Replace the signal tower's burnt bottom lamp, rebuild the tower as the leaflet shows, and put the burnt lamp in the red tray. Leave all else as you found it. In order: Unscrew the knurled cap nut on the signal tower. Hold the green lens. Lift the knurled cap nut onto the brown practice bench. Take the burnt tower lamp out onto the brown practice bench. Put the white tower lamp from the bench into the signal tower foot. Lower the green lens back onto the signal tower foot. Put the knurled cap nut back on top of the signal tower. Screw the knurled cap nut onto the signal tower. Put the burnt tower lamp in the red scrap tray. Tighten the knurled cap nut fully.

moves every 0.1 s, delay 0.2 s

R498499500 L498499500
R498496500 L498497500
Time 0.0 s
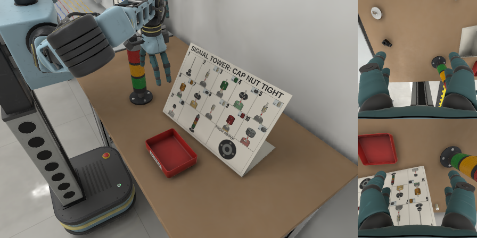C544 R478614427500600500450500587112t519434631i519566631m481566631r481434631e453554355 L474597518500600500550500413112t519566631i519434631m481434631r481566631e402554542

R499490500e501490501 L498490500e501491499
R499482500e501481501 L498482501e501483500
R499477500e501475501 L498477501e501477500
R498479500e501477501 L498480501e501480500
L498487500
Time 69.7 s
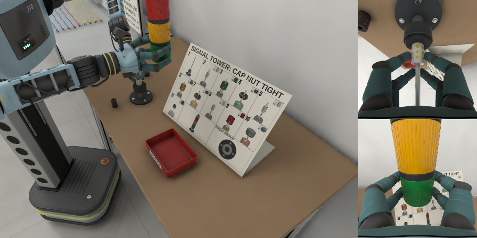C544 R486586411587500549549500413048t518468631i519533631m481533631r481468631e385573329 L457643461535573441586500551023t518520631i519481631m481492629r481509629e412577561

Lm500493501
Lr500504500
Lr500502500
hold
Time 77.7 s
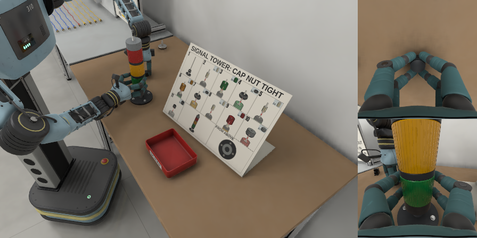C544 R456648463559500581581500441048t518468631i519533631m481533631r481468631e400613355 L458668507500600500494500600005t519510630i519490630m481492630r481509630e413578560

Ri498451472m498451475r498549472
Ri498451472m498451475r498549472 L499499498
Ri498451472m498451475r498549472
Ri498451472m498451475r498549472
Ri498451472m498451475r498549472
Ri498451472m498451475r498549472
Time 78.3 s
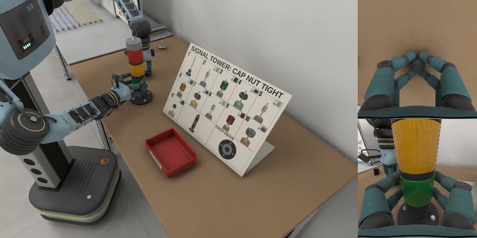C544 R456648463559500581581500441048t518468631i519533631m481533631r481468631e400613355 L458668507500600500494500600004t519510631i519490630m481492630r481509630e414578560

Ri498451472m498451475r498549472
Rt500525494i499460483m498460485r499540483 L499497499
Rt500509499i499485497m499485498r499515497 L499491499
Rt500499500i500501500m500501500r500499500 L499481499
Rt500497500i500503500m500503500r500497500 L499464499e492487505
Rt500495500i500505500m500505500r500496500e503497501 L499448500e490483508
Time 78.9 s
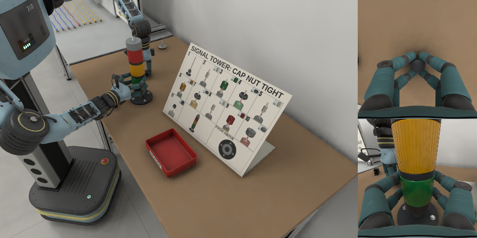C544 R456648463559500581581500441051t518466631i519534631m481534631r481467631e400613355 L458666507500600499494501600004t519510631i519490630m481492630r481509630e413577560

Rt500487500i500513500m500513500r500487500 L499436498500501500500
Rt500487500r500486500 L499430496
Rt500492500i500508500m500508500r500491500 L499429493
Rt500498500r500497500 L499428490
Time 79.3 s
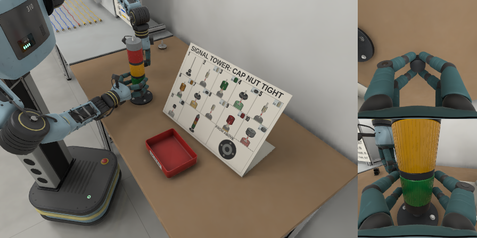C544 R456648462559500581581500441072t518455631i519543631m481544631r481457631e400612355 L458648507501600499494501600004t519510631i519490630m481492630r481509630e409572563

Rt500501500 L499429486500501501500
R498500499 L498429482e508476490
R495498495 L498429480
R491496490 L498429479
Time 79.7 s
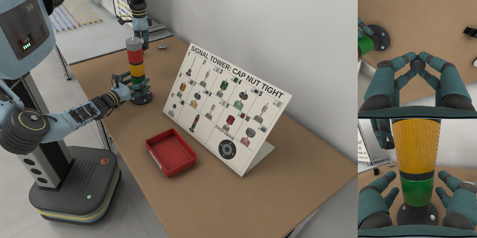C544 R456648463559500581581500441076t518453631i519546631m481546631r481453631e400612355 L458625503501600499495501600004t519510631i519490630m481492630r481509630e409567562

R486493482 L498430477501501501500
R482491476 L498433473
R479490472 L498441462
R477490470 L498452451500501500500e522469463
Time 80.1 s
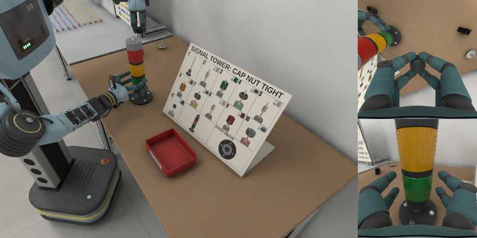C544 R453647459559500580580500441076t518454631i519546631m481546631r481453631e399611352 L457605497500600499496501600004t519510631i519490630m481492630r481509630e411560559

R477490470 L497468439
R478490471 L496483433
R481491475e484486480 L496495434
R485493481 L496502440499501500500
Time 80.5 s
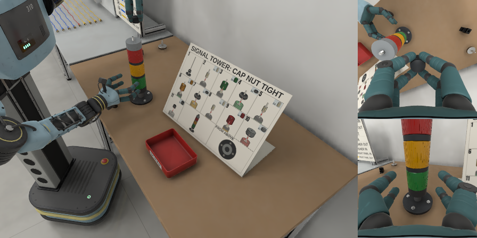C544 R445644448560501580580500440076t518454631i519546631m481546631r481454631e391607341 L457590479500600500497500600004t519510631i519490630m481492630r481509630e420549545

R490495489 L497509458
L498513476
L499511491
L499507498
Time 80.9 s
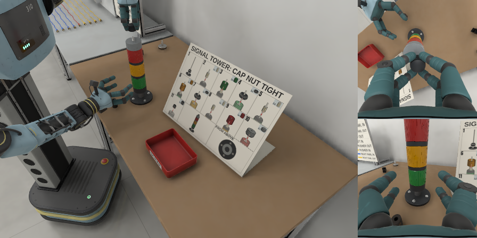C544 R442642443559500580580500441076t518454631i519546631m481546631r481454631e387603337 L456592463500600500497500600004t519510631i519490630m481492630r481509630e426546533

hold
hold
hold
hold
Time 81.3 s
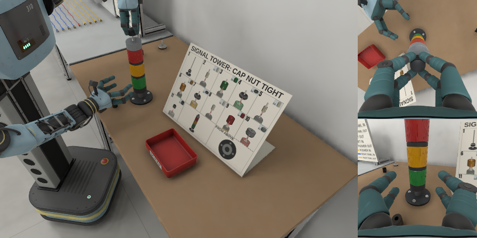C544 R442642443559500581581500441076t518454631i519546631m481546631r481454631e387603337 L456594462500600499498501600004t519510631i519490630m481492630r481509630e426547533

hold
R500500501 L499500502
hold
L499500502
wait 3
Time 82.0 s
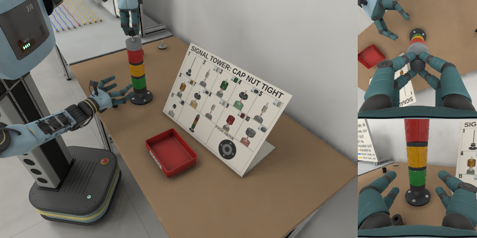C544 R442642444559500581581500441076t518454631i519546631m481546631r481454631e387604337 L456594463500600499498501600004t519510631i519490630m481492630r481509630e426547533

L498502501t500493497i500511495m500510496r500490496
L498505501t500490496i500514494m500513494r500487494
L498508501i500515493m500513494r500487494
L499510500m500513494r500487494
L499510500i500513494m500512494r500488494
L499509500500504500500t499493497i500512495m500511495r500489495
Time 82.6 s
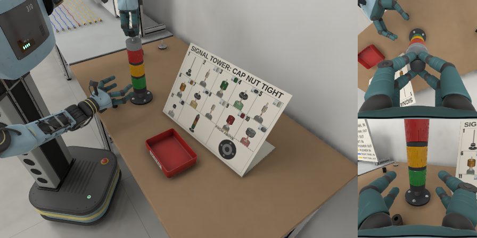C544 R442642444559500581581500441076t518454631i519546631m481546631r481454631e387604337 L456595463500600499497501600002t519509630i519491630m481494629r481508630e426548533

L499507501500523500500m500509495
R499500501 L498503501500545500500t499494497i500511495m500509496r500491496
L498501502500562500500t499495498i500510496
L498501502500570500500m500507497r500492497
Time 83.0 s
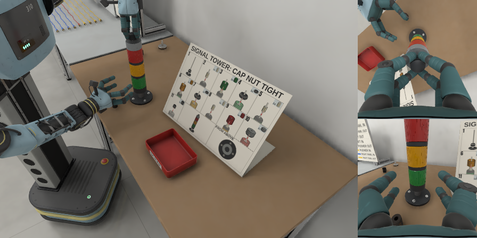C544 R442642443559500581581500441076t518454631i519546631m481546631r481454631e387604337 L456598463500600499503501600001t520508630i519490630m481494629r481508630e427549534

L498501502500573500500m500508497e504508499
L498501501500574500500
L499501502500574500500
L499501502500574500500t499496498i500509496m500507497r500492497
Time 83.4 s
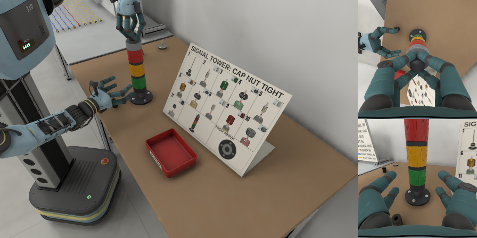C544 R442642443559500581581500441076t518454631i519546631m481546631r481454631e387604337 L456599463499600500575501566001t519508630i519490630m481494630r481508630e428553534

L499501502500574499500t499496499i500508497m500506497r500493497
L499501502500574499500t499497499m500505498r500494498
L499501502500574500500i500507497
L499501502500574500500m500504498r500495498e502507500
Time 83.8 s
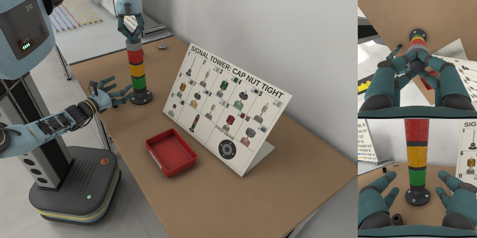C544 R442642443559500581581500441076t518454631i519546631m481546631r481454631e387604337 L456599463499600500600501500002t519508630i519490630m481494630r481508630e429555534

L499501501500574500500t499497499i500506498m500503498r500495498
L499501501500574500500t499498499i500505498r500496498
L499501501500574500500m500502499
L499501501500574500500
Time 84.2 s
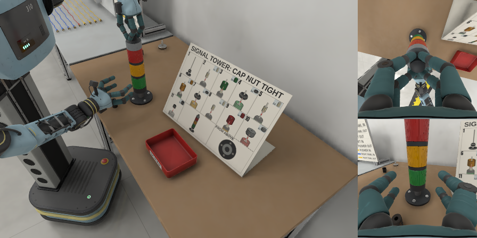C544 R442642444559500581581500441076t518454631i519546631m481546631r481454631e388604337 L456599463500600500568500427002t519509630i519490630m481494630r481509630e430557533

L499501501500574500500t499496499i500508497m500507498r500493498
L499501501500574500500t499494497i500511495m500509496r500490496
L499501501499574500500t499493497i500512495m500510495r500489495e502506499
L499501501500574500500t499494498i500511496m500508496r500491496
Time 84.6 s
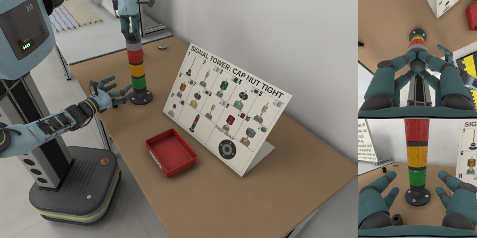C544 R442642444559500581581500441076t518454631i519546631m481546631r481454631e387604337 L456599463500600501493501400003t519509630i519490630m481493630r481509630e431560533

L499501501500574500500t499495498i500509496m500506497r500492496
L499501500500574500500r500493497
L499501500500574500500t499496499i500508497m500505498e500501500
L499501501500574500500i500507497m500505498r500494498e499496500
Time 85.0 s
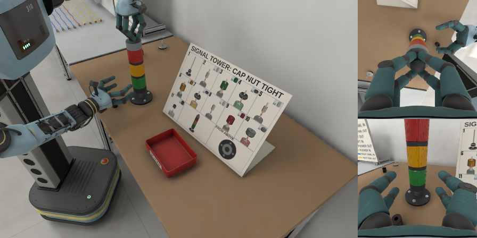C544 R442642444559500581581500441076t518454631i519546631m481546631r481454631e387604337 L456599463501600500422501437001t519508630i519491630m481494629r481508630e431562533

L499501501500574500500
L498501501500574500500m500504498r500495498
L498501501500574500500t499498499i500506498m500503499r500496499
L498501501500571500500t499499500i500504499m500501500r500498499
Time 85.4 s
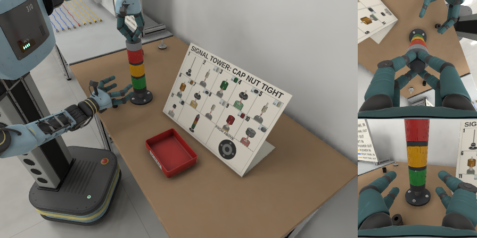C544 R442642444559500581581500441076t518454631i519546631m481546631r481454631e387604337 L456599463501600499403501524002t519508630i519490630m481494630r481508630e431563533

L499501501500552500500t499500500i500503499m500501500r500499500
Li500503499m500501500
Li500503499m500500499r500499500
L498501501501503500500t499500500i500503499m500501500r500499500
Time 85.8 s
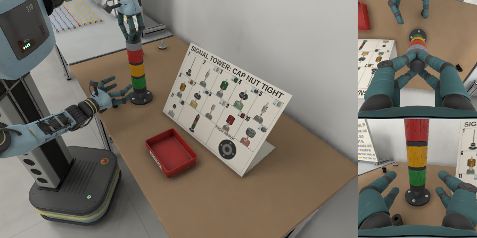C544 R442642444559500581581500441076t518454631i519546631m481546631r481454631e387604337 L456599463500600499439501579003t519508631i519489631m481493630r481508630e432565533

Lr500501500
Li500502499
R499499500499500499500t500512500i500487500m500488500r500512500 L499501500500498500500t500501500m500501500
R499499501498499498500 L498501501500494500500t500504501i500499500m500496501r500504501
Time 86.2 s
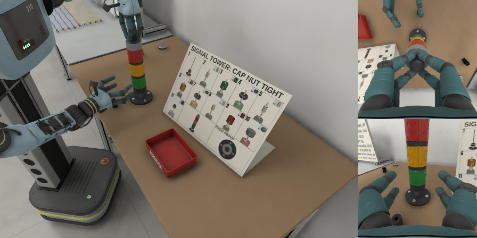C544 R442642444559500581581500441076t518454631i519546631m481546631r481454631e387604337 L456599463500600499447501585004t519509631i519489631m481492630r481508630e432565533

R499499501494499495500t500512500i500488500m500488500r500511500 L498501501500480500500t500507500i500495500m500492500r500507500e499495500
R498499501491498492500t500512500i500488500m500488500r500512500 L498501501500460500500t499507500i500494500m500491500r500508500
R498499501487497489500t500512500i500488500m500488500r500512500 L499500500500443500500t499506500i500494500m500491500r500508500
R498499501484496487500t500504500i500496500m500495500r500505500 L499499500500433500500i500496500r500504500
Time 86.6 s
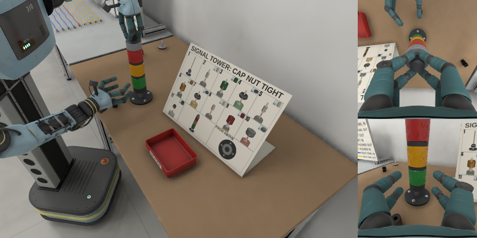C544 R442642444559501581581497441054t518465631i519535631m481536631r481463631e387603337 L456599463500600499441501581008t519512631i519488631m481490631r481511631e432564533

R498499501482495485500t500504499i500493499m500493499r500507499 L499499500500429500500t500501500i500498500m500498500
R498499501481494484500t500503500i500496500m500496500r500505500 L499499500500428500500i500500501
R497499501481494484500t500504499i500495499m500495499r500505499 L499499501500428500500i500501500m500501500e498493501
R497498501481493484500t500506499i500492498m500492498r500508498 L499499501500428500500
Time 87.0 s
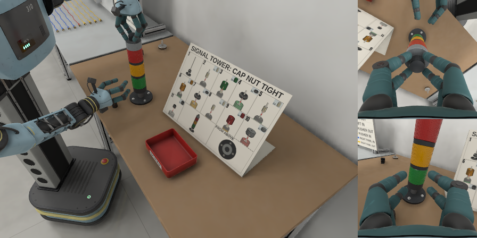C544 R441642444556506582581477446037t518473631i519527631m481527631r481472631e387602336 L456599463500600500404500526019t518517631i519482631m481482631r481518631e431562533

R497498501481493484500t500501500i500498500m500498500r500503500e506487499 L499499501500428500500
R497499502481492483500t500504500i500494499m500494499r500507499 L498499500500428500500
R497499502482492483500t500498501i500503501m500503501r500498501 L499499500500428499500e497491501
R497499502482492483500i500503501r500497501 L499499500500428499500
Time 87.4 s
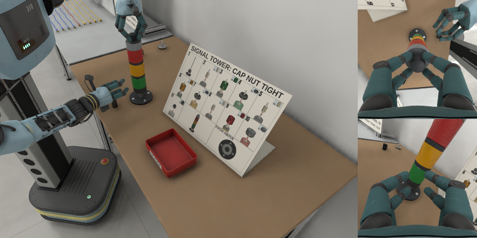C544 R441642444552514584578453460025t518479630i519520630m481521630r481479630e388599335 L456599463500600500414500449018t519517631i519483631m481483631r481518631e431560533

R496499502482491484500 L499499500500428500500
R496498502483491484500 L498499500500428500500
R496498503483490484500 L499499501500428500500e497491500
R496499503483489483500 L499500501500429500500
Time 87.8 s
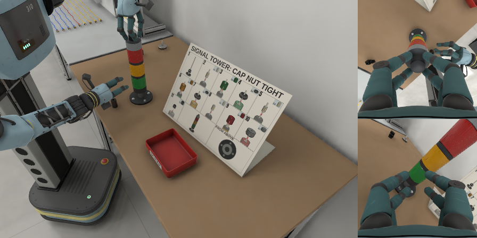C544 R440642445548523585569430481029t518477631i519522631m481523631r481478631e391592335 L456599463500600500487500401018t519517631i519483631m481483631r481518631e430557534

R496499502483489483500 L499499501500429500500
R496499502484488483500 L499499500500428500500
R496499502484488484500 L499499500500428500500e497490498
R495499503484488484500 L499499500500428500500
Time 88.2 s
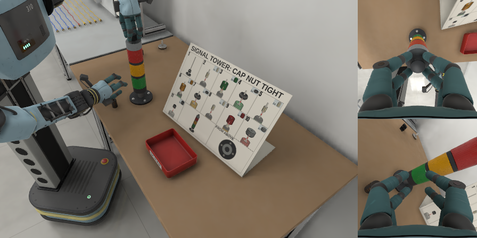C544 R439642445543530585557418500029t518477631i519523631m481523631r481477631e394587336 L456599463500600500554500416018t519517631i519483631m481483631r481518631e429555534

R495499503484488484500 L499499500500428500500
R495499503485487483500 L499499501500428500500
R496499502485486483500 L499499501500428500500
R496499502486486484500 L498499500500428501500e496489498
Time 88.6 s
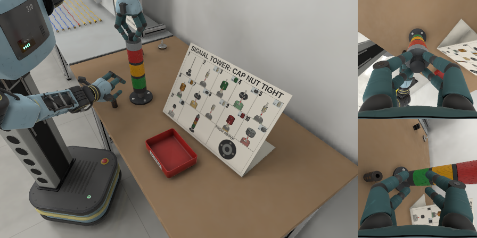C544 R437642446537538584537410524030t518477631i519523631m481523631r481477631e400576340 L456599463500600500600500491018t519517631i519483631m481483631r481518631e427551534

R496499502486486484500 L498499500500428501500
R495499503486485484500 L499499500500428500500
R495499503486485484500 L499499501500429500500t500496500i500505500m500504500r500496500
R495499503487484484500 L499499501500429500500
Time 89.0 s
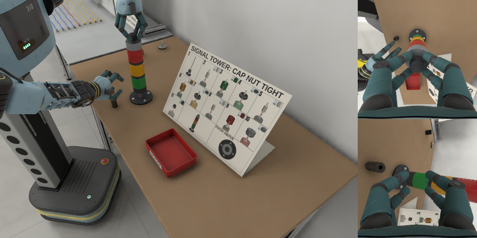C544 R436642447533544584518410540030t518477631i519523631m481523631r481477631e403570343 L456598463499600500582501558018t519517631i519483631m481483631r481518631e426549534

R495500503487484484500 L499499500500440500500t500496500e495489497
R495501502488484484500 L499499500500461500500t500496500i500504500m500504500r500496500
R495501503488483484500 L499499500500494500500i500500501m500499500r500496500
R495502503488483485500 L499500501500529500500t500499500i500501500m500501500r500499500
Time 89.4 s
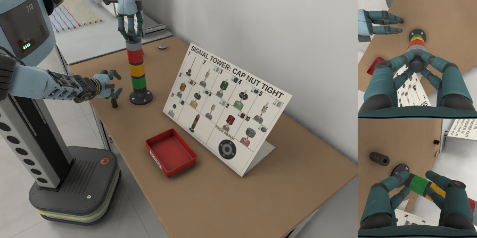C544 R435642447527551582494416554030t518477631i519523631m481523631r481477631e406562348 L456598463500600499518501598010t519514631i519487631m481486631r481514631e425545533

R496503503489482485500 L499500501500554500500t500497499i500506498m500506498r500495498
R496503503489482485500 L499500500500568500500t500494497i500513494m500512495r500490495
R495504503490482485500 L499500500500573500500t500492495i500516492m500515493r500486493
R495504503490482485500 L498499500500574500500t500493496i500514493m500513494e505510500
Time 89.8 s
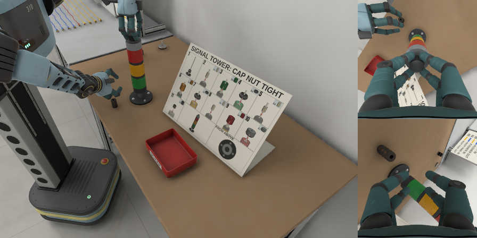C544 R433643448521558579469427561030t518477631i519523631m481523631r481477631e408557353 L456598463500600500530500595007t519511631i519488631m481487631r481512631e425546533

R495504503490481485500 L498499501500574500500t500492497i500514493m500513494r500488495
R495505503491481486500 L499499501500574500500i500514494m500512495
R495505503491480486500 L499499501500574500500
R495506503492480486500 L499499501500574500500
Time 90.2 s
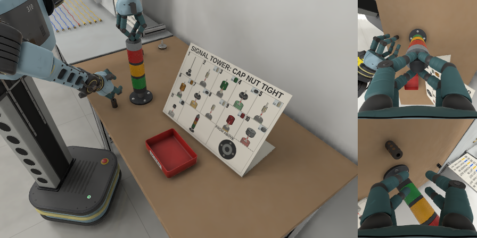C544 R432645449514564575442443559030t518477631i519523631m481523631r481477631e409555356 L456599463499600500594501534000t519508629i519492630m481492629r481508629e427550533

R496506502492480486500 L499499501500574499500m500512495e504509500
R496506502492480487500 L499499501499574500500r500488495
R496506503493479487500 L499499501499574500500
R496505503493479487500 L499499501500575500500
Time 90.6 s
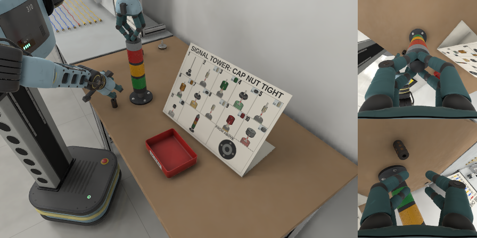C544 R431647449508569571422459548030t518477631i519523631m481523631r481477631e408565350 L456599463500600501589501454000t519507629i519492630m481492629r481509629e429553534

R496505503494478487500 L499499501500575500500e503508499
R496505502494478488500 L499499501500574499500
R496505502495478488500 L499499501499574500500
R497505502495478488500e505507506 L499499501499574500500
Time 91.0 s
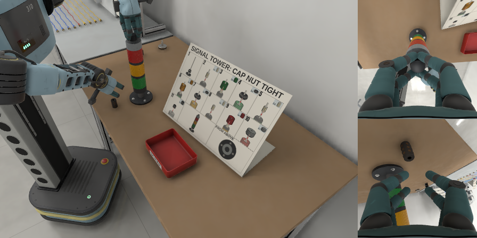C544 R430649450502574567408475530030t518477631i519523631m481523631r481477631e409570350 L456599463500600501526501403000t519507629i519493630m481492629r481509630e430556533

R497504502495478489500 L499499500500574500500
R498504502495477489500 L498499500500574499500
R498503502496478490500 L498499500500574500500
R498503501497479491500 L498499501500575500500
